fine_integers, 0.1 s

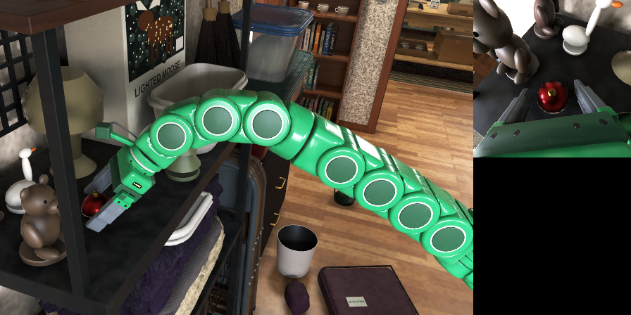R 939 282 1232, 59 35 -73, 58 -81 9, 84. Camera 522 829 1734, 23 -83 -50, -95 -31 7
93884,28174,123227,-26371,-9093,-10911,8440

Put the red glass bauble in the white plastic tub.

93894,28172,123216,-26376,-9091,-10908,5340
